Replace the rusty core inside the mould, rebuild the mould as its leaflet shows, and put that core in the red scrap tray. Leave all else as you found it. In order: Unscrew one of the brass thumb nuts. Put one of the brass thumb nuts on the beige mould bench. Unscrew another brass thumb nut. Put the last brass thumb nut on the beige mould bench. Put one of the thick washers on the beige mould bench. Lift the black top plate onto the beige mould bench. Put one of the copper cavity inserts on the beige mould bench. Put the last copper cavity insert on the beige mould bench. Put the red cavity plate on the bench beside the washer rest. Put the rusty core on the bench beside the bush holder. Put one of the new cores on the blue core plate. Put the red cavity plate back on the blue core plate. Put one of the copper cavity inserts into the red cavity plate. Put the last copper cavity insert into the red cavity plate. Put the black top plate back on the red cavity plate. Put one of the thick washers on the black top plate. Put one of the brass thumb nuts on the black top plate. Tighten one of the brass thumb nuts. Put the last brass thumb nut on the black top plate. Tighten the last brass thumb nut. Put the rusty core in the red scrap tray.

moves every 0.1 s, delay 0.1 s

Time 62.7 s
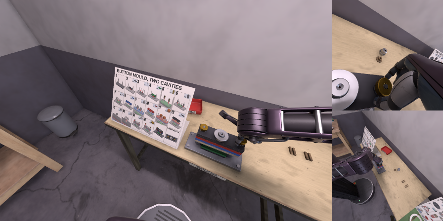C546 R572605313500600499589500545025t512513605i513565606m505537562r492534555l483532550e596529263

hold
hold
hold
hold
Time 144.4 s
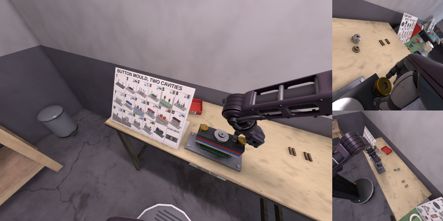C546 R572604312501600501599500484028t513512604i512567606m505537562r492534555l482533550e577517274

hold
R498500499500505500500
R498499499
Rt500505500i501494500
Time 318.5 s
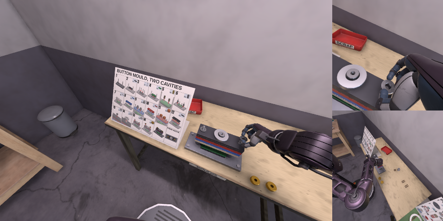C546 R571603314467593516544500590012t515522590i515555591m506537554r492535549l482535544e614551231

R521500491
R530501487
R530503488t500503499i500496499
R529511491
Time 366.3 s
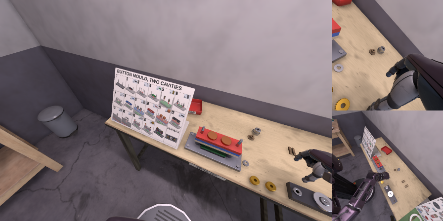C546 R607606290500600500531500595032t513508606i513569607m505536561r492534554l482533549e611555199

R457484528500495500500t500493498i500507498m500500501r500500501l500500501
R455485528500495500500t500497499i500504499
R455487528500495501500t500497499i500503499
R455490528500494500500t500501500e499484546
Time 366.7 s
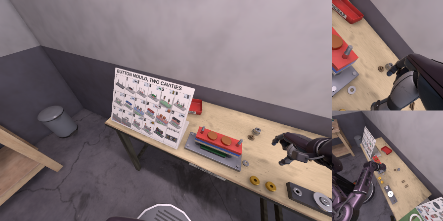C546 R591599301500600500525500597039t513504605i513575606m505536562r492534555l482533550e614550214

R455494528500494500500t501515499i501485499m500500499r500500499l500500498
R454499528501495500500t500505500i500495500m501500500r499500500l500500499
R455506527501496501500t501520497i501482497m500500498r500500498l500500499
R456511525500497500500t499493500i499508500m500500501r500500501l500500501
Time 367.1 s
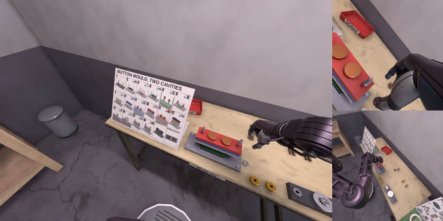C546 R574598311500600500518500598025t513513605i513565605m505536562r491534555l482533549e613545233

R464518520500497500500e487503542
R476525513
R488527506t500495500
R495523501
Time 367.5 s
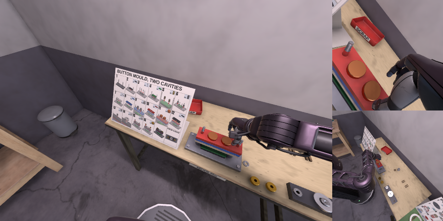C546 R562606318500600500515500599035t512507605i512572605m505536562r492534556l482533550e608546249

R498515499
hold
hold
hold
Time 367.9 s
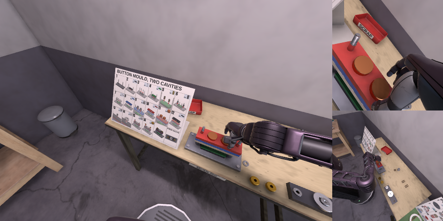C546 R562611318500600500515500599036t512506605i512573605m505536562r492534556l482533550e608550251

R499501500i500499500
R499503500t501505500i501495500m500500499r500500499l501500499
R499504500t500502500i500499500m500501500r500501500l501500500
R499504499t500504500i500495500m500500499r500500499
R499504499t500499500i500501500m500500501r500500501
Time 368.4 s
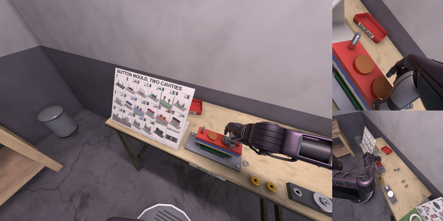C546 R562612318500600500515500599033t513508605i513570605m505537562r492534555l482533550e608551252

R499504499t500499500
hold
hold
hold
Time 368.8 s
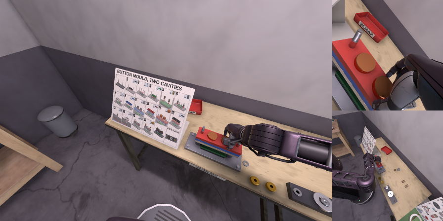C546 R562613318500600500515500599032t513509605i513569605m505537563r492534556l482533550e608552252

Rt500504500i500495500
hold
Rt500504500i500495500
Rt500502500i500497500m500500499r500500499
Rt501508499i501492499m500500498r500500498l500500499
Rt501514498i502486498m500500497r500500497l500500498
Rt501516498i502484498m500500497
Rm500500497r500500498l501500498
Rm500500497r500500498l501500498
Rr500500498
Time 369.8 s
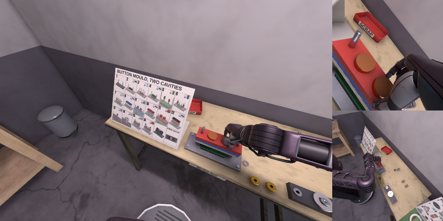C546 R562613318500600500515500599030t513510605i513568606m505537559r492534553l482533548e608552252

R499498500m500500497r500500498l500500498
R498495500
R498493500500500500500m500500498r500500498l500500498
R498492499t500515497i501484496m500500498r500500498
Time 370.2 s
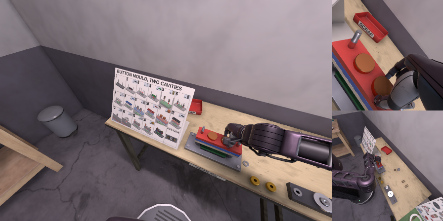C546 R562613318500600500515500599022t513515604i513563605m505537555r492533550l482533545e608552251

R499492500l500501498
R499492500t501515497m500501498r500501498
R499492500i502485497
R499492499l500501499
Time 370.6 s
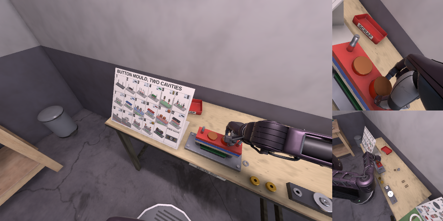C546 R562610318500600500515500599022t513515604i513562605m505537553r492534548l482534543e608550251

R498492499
R498492499r499501500
R498493500
R498494500
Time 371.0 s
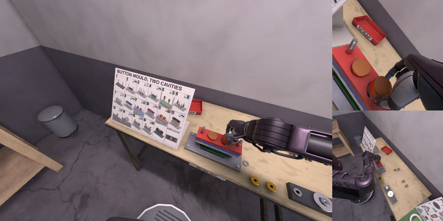C546 R562607318500600500515500599022t513516604i513562605m505538552r492535547l482535543e608549251

R498496500
Rt502515497r500501499
hold
hold
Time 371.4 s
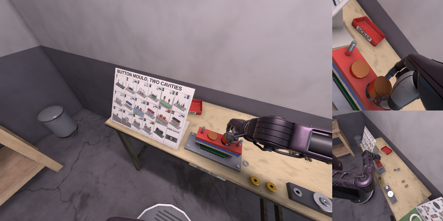C546 R561606318500600500515500599022t513516604i513562605m505538552r491536547l482535542e608548251

R500494500
R500489499
R503482498
R507480497
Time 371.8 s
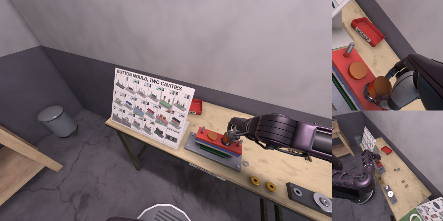C546 R562604318500600500515500599022t513516604i513562605m505538552r491536547l482535542e608547250

R516480494
R526484490e509492469
R537491486
R544497485
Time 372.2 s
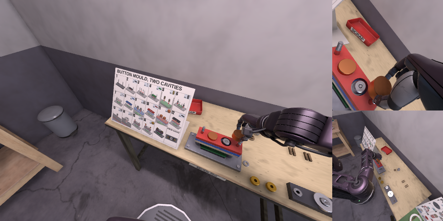C546 R569597315500600500515500599022t513516604i513562605m505538552r491536547l482535542e610543243

R546503485
R546507486
R543515487
R539522488
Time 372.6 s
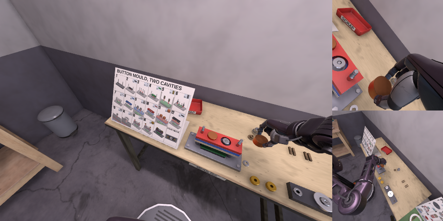C546 R587598310500600500515500599022t513516604i513562605m505538552r491536547l482535542e613546227

R534530489
R530536490
R523541492e500511492
R517543494
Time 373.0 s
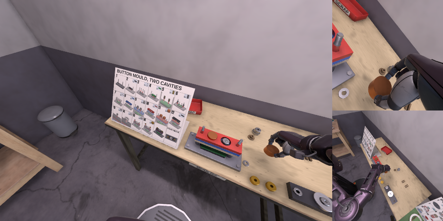C546 R600610306500600500515500599022t513516604i513562605m505538552r491536547l482535542e614552219

R511541496
R506538497
R503533499
R501528500
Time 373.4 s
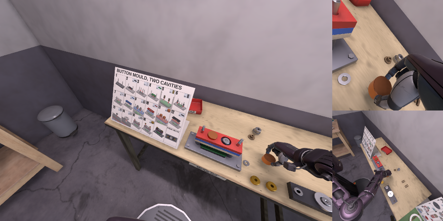C546 R605626304500600500515500599022t513516604i513562605m505538552r491536547l482535542e614556219

R499521500
R499515499
R498508500
hold
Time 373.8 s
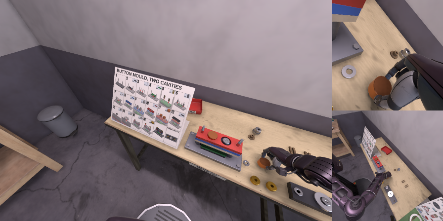C546 R605634304500600500515500599022t513516604i513562605m505538552r491536547l482535542e614559221

hold
hold
hold
R499500499
hold
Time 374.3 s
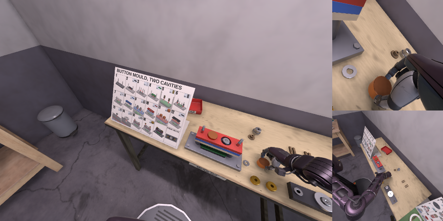C546 R605634304500600500515500599022t513516604i513562605m505538552r491536547l482535542e614560222

R499501499
hold
R498501500
R498501501
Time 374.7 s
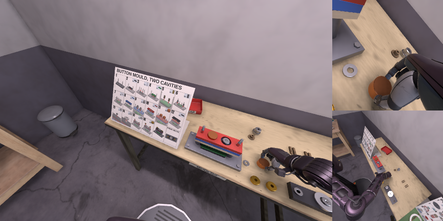C546 R605635304500600500515500599022t513516604i513562605m505538552r491536547l482535542e614560222

hold
R499501500
hold
R499501499
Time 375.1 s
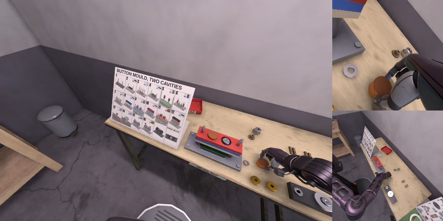C546 R605635304500600500515500599022t513516604i513562605m505538552r491536547l482535542e614560222

R499501500
R499502500
R498502500
R499499500
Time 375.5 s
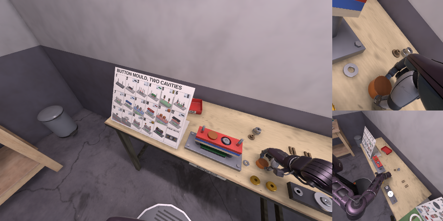C546 R605636304500600500515500599022t513516604i513562605m505538552r491536547l482535542e614561222

R499499500
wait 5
R498500500
hold
hold
R499500500
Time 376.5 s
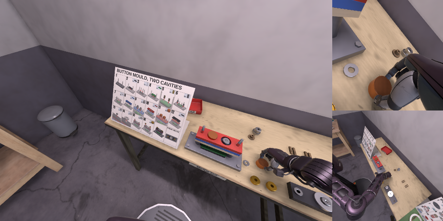C546 R605636304500600500515500599022t513516604i513562605m505538552r491536547l482535542e614561222

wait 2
Rt501508499i500493499
Rt500499500i500499500
Rt500498500i500502500
Rt500496500i500504500
Rt500492500i500508500m500499502r500500501l500500501
Rt500493500m500499506r500498505l500499502
Rt500496500m500498506r500499504l500498505
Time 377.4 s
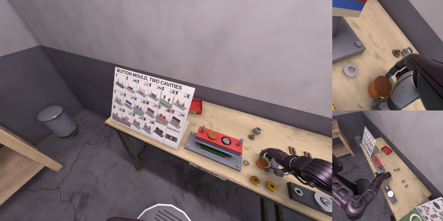C546 R605636304500600500515500599032t513509605i513569605m505537554r491536548l482535543e614561222

Rm500500506r500498503l500499503
Rm500500504r500500504
Rr500500504l501500501
Rm500500502
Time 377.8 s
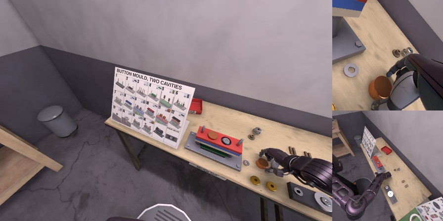C546 R605636304500600500515500599035t513506605i513571605m505536561r492534553l482533546e614561222

Rl500500501
Rr500500501l500500501
R499499500l500500501
R499494500l500500501
R499486500l500500501
R498476500l500500501
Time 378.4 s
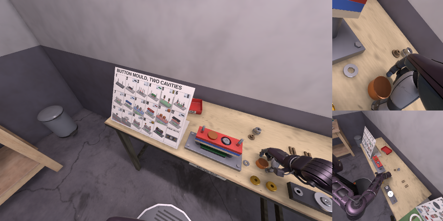C546 R605635304500600500515500599035t513506605i513571605m505536562r492534556l482533549e614560222

R496468500
R493459500l501500501
R489452501
R483448503
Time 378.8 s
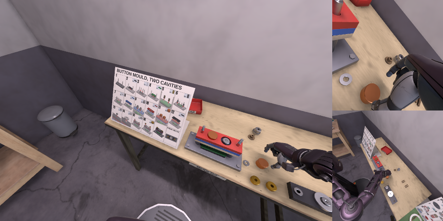C546 R603622304500600500515500599035t513506605i513571605m505536562r492534556l482533550e614557219

R477451505
R469456509
R461464512e499481520
R454471515
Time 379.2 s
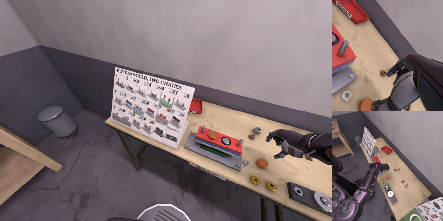C546 R594604307500600501515499599035t513506605i513571605m505536562r492534556l483533550e614551219

R451478517
R449487519
R448495520
R447501520e485490551
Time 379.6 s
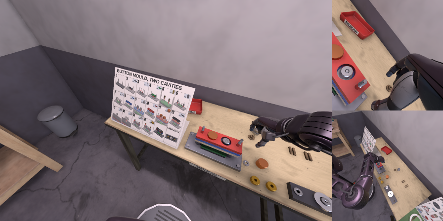C546 R576597313500600500515500599035t513506605i513571605m505536562r492534556l483533550e613545233

R447504520
R449509520
R453514519
R465521514
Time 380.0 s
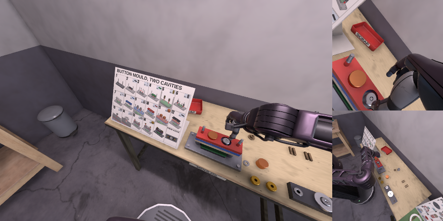C546 R557599321500600500515500599035t513506605i513571605m505536562r492534556l483533550e606542253

R477526508
R489526503
R496520500
R498511499
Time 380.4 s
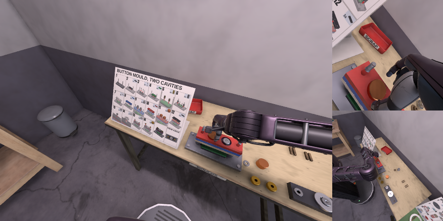C546 R549608324500600500515500599035t513506605i513571605m505536562r492534556l483533550e601547264

hold
R499500500
hold
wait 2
R499502500i500499500
